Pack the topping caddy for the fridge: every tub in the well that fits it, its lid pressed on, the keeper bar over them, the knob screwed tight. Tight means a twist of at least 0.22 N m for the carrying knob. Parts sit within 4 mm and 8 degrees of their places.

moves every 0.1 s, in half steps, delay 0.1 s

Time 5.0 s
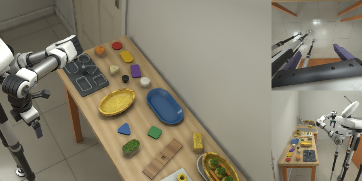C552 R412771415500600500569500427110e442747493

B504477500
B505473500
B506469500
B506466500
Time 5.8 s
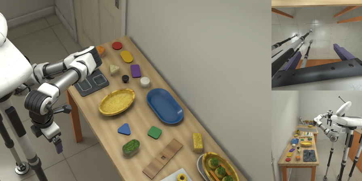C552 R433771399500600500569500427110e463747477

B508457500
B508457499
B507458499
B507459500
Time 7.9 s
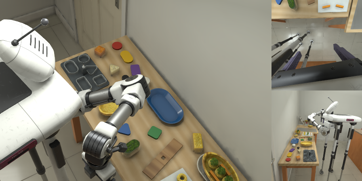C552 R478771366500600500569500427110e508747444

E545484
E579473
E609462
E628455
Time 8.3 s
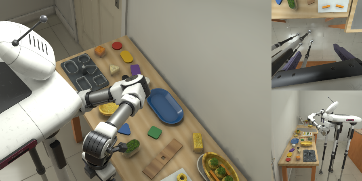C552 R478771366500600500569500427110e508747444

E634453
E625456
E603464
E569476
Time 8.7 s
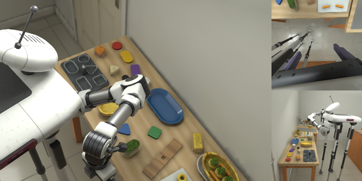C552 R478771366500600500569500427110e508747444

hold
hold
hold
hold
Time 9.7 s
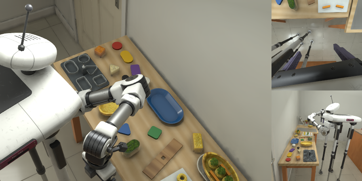C552 R479771367500600500569500427110e508747445

R537522564500494500500
R544528579500492500500
R545530585500492500500e499526599
R547528588501494502500e484514606
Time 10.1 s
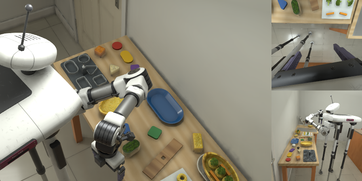C552 R486776380500600500572500430110e510753459

R547524588501494502500
R547524588502492499500e467510604
R547528588502492499500e458508604
R542530588500492500500e448504600
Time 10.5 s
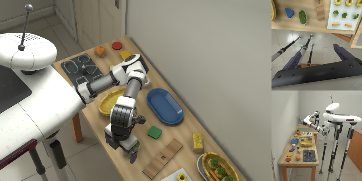C552 R496782399500600500575500434110e506757483

R536530589500492500500e445510595
R532528589502490499500e435502589
R528526591502490499500
R522524592500490500500e429512576
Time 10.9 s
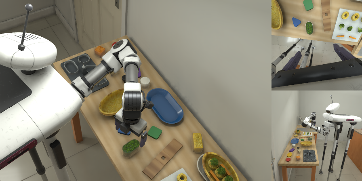C552 R504788419500600500579500439110e493758504

R517526592500490500500e420506572
R512526595502488499500e411500567
R508526599502488499500e408504562
R500526603500488500500e399504558
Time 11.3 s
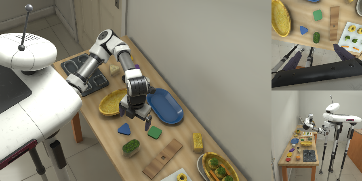C552 R508794439500600500584500446110e476761520

R494526604500488500500e394506551
R487526603501488502500e398514542
R482526598501488502500e393506532
R478524598502488499500
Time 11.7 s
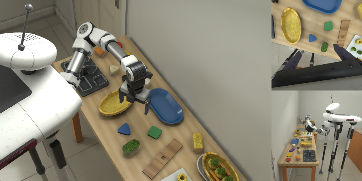C552 R507800462500600500589500454110e454763531

R472522599502488499500e393508518
R466520598500486500500e387498508
R460518594500486500500
R455518588503488501500e397510496
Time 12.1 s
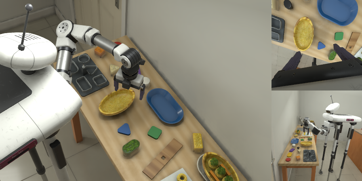C552 R501805483500600499593500462110e429765536

R449520586503488501500e394496484
R442522585500486500500
R437524583500486500500e401526481
R433524581501488502500e400502465
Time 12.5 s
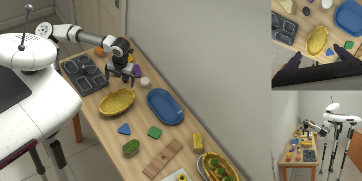C552 R490809503500600500596500472110e406768533

R431522577501488502500e406498460
R430516571502488499500
R430514569502488499500
R426518566501488502500e428506456
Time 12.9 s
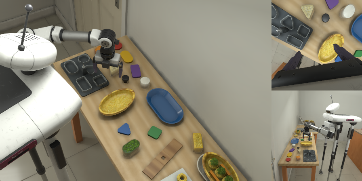C552 R475814520500600500598500481110e386771526

R426522562501488502500e431488447
R430518556500488500500
R436514550500490500500
R454512537500492500500
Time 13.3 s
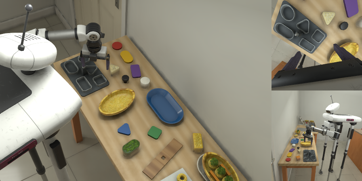C552 R459818533500600500599500490110e371772516

R471508523
R486504512501498502500
R496502504
hold
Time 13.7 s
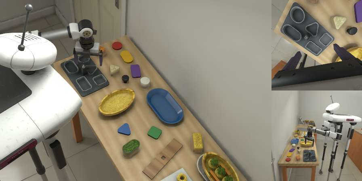C552 R451820539500600500600500493110e366775512

hold
R501502506500496500500
R502504513500490500500
R506506526500484500500
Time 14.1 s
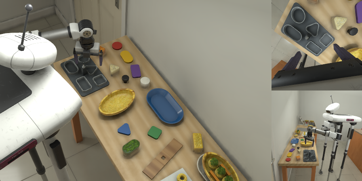C552 R452820540500600500600500495110e367775512

R508508538502476499500
R510512546502472499500
R512514550500470500500
R514512551500468500500
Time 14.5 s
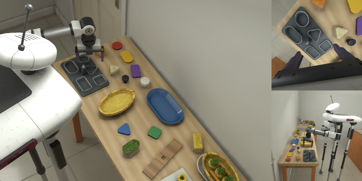C552 R453822547500600500599500511110e369775515

R515510553500466500500
R514510554502466499500
R509512554502468499500
R509510549500472500500
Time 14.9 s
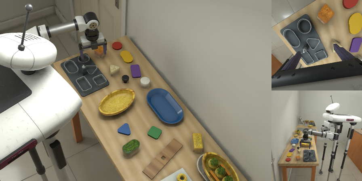C552 R456825559500600500593500536110e375774519

R512506541500474500500
R511504530503480501500
R507504519503488501500
R502502508
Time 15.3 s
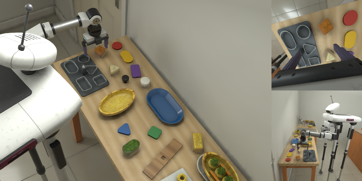C552 R458826568500600500585500553110e380774523

hold
R500500500
hold
R501502502500498500497
R501506506499496498500
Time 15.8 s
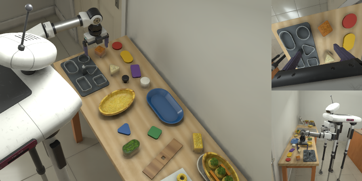C552 R459827569500600500583500555110e381774523

R502510513499492498488
R505516522500484500500
R508524534500476500490
R508528543500470500500
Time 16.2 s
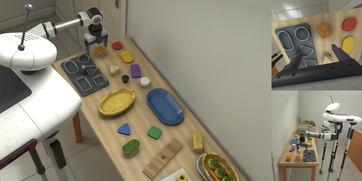C552 R459829572500600500579500561098e382775525

R509530545500468500491
R507528541500470500500
R507526537500474500497
R505518529500480500500
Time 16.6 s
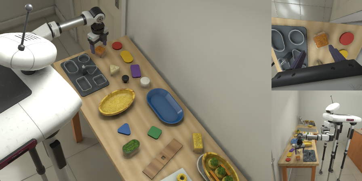C552 R461835581500600499563500577079e388778528

R505512518500488500500
R502506508
hold
hold
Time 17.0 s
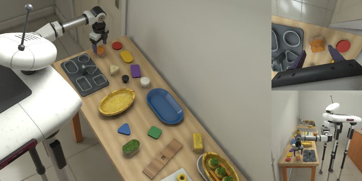C552 R462838585500600499555501584076e391780530

hold
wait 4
R500500500500498500500
hold
hold
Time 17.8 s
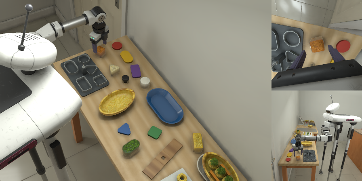C552 R462838585500600499555500584076e391780530

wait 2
R501502502
R501506502
R499514503
R499518503502502499500
R499522503
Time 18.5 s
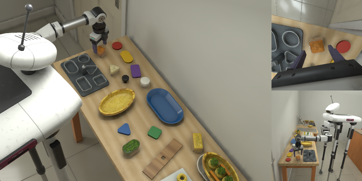C552 R462840586500600499555501584076e391781530

R499524503
R499522503
R501520502
R500516500
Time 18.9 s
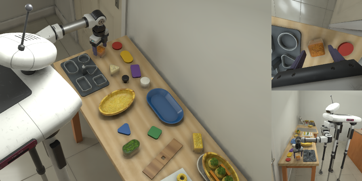C552 R462844586501600500555500583076e390783530

R498510501
hold
hold
R500500500500500500462
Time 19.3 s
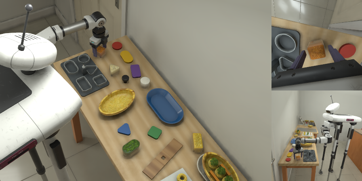C552 R461847587501600500555500583076e390784530

hold
hold
hold
hold
hold
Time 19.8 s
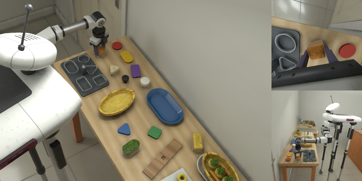C552 R461847587501600500555500583051e390784530

hold
hold
R499488498
R498476496
R499458494501502502500
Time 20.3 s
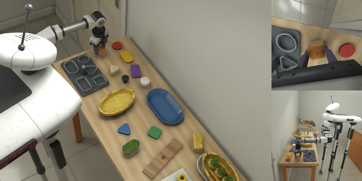C552 R461845586501600500555500583050e390784530

R499446485501506502500
R501444466500510500500
R503452445498514501500
R507470429498516501500
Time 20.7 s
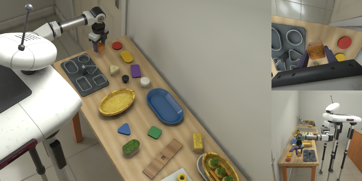C552 R461834581500600501560499580050e388778529

R509488419500518500500
R505496417500518500500
R501498417498518501500
R501500417497520499500
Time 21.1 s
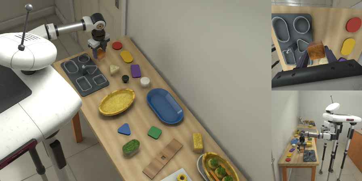C552 R463831563500600501570500571050e382775524

R505502417497520499500
R504504415498518501500
R503510418498516501500
R503524431500514500500
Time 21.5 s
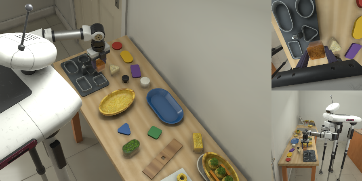C552 R463832545499600500580500561050e377774521

R503536449500512500500
R501534470
R500524487497502499500
R501512497
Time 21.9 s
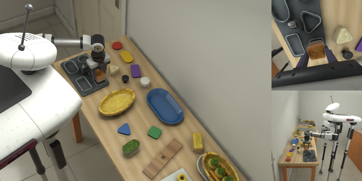C552 R464839535499600500583500555050e375777520

R500504500500500500500
hold
hold
hold
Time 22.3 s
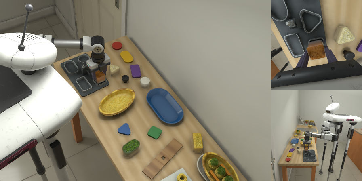C552 R464840535500600500584500555050e375778520

hold
R503500501
R503502501
R501504502
R502504504
R503504501
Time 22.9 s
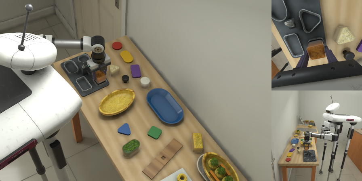C552 R464841536500600500584500555050e375778520

R502504499
R500506500
R500506500
R500504500
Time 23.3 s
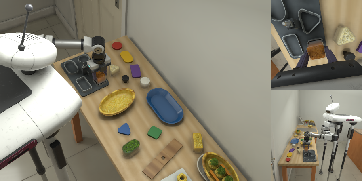C552 R465842536500600500584500555050e376778521

R500506500
R498508501
R500498500
R500494500
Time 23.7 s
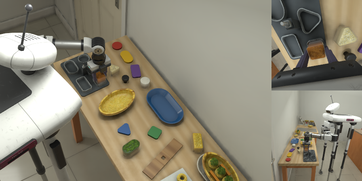C552 R465843536500600500584500555050e376779521

hold
hold
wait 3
R499498498
hold
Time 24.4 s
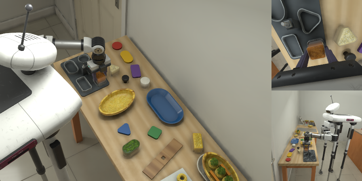C552 R465843536500600500584500555050e376779521

R497498499
hold
R500500500
R500504500
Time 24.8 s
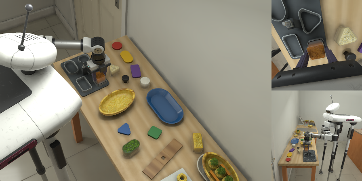C552 R464842536500600500584500555050e375779520

R500504500
R500504500
R502504499
R501506497
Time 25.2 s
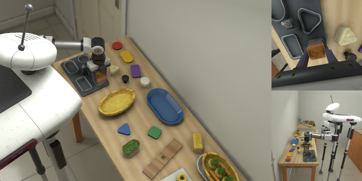C552 R464843536500600500584500555050e375779521

R499506498
R500506500
R501506502
hold
